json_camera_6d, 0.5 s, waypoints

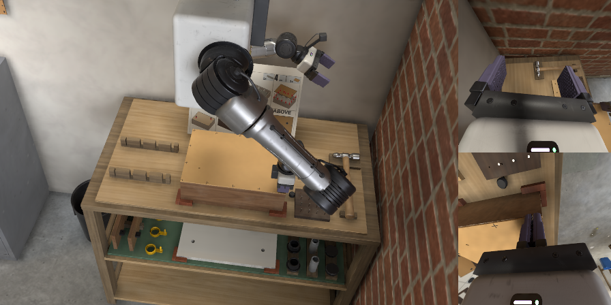R 182 119 1661, -5 69 72, -11 72 -69, 2. L 342 -280 1727, 84 51 19, -30 72 -62, 94. Base. Camera 1416, 5 -69 -73
{"right": {"position": [0.182, 0.119, 1.661], "rotation": [0.993, 0.116, -0.037, -0.110, 0.716, -0.689], "gripper": 0.002}, "left": {"position": [0.342, -0.280, 1.727], "rotation": [0.453, -0.464, -0.761, -0.302, 0.723, -0.621], "gripper": 0.094}, "base": [0.000, 0.000, 0.000]}

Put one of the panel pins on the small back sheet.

{"right": {"position": [0.180, 0.119, 1.661], "rotation": [0.992, 0.118, -0.037, -0.111, 0.717, -0.689], "gripper": 0.000}, "left": {"position": [0.342, -0.281, 1.726], "rotation": [0.453, -0.464, -0.761, -0.302, 0.723, -0.621], "gripper": 0.094}, "base": [-0.001, 0.000, 0.000]}
